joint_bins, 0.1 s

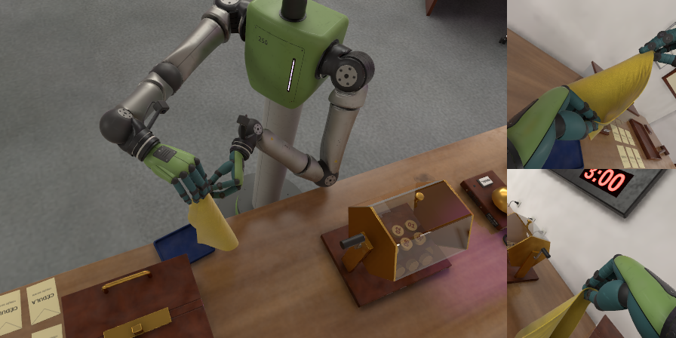R joints 82 -3 -37 44 102 -77 -56, 628 146 396, -5 56 -82, -9 82 57, 0, tips 15 43 124, 22 53 126, 4 49 126, -12 48 122, -28 49 109. L joints 20 13 -41 126 -40 -82 134, 553 88 245, 90 -41 -17, -40 -91 7, 0, tips 13 -44 124, 22 -50 126, 1 -51 126, -13 -46 121, -27 -49 109. Camera 928 447 1094, -49 -29 -82, -59 81 6

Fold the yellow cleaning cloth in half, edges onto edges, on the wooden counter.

125 131 124 134 131 134 130 0 128 128 128 128 128 128 128 128 128 128 128 128 128 128 128 128 131 125 132 120 120 119 0 128 128 128 128 128 128 128 128 128 128 128 128 128 128 128
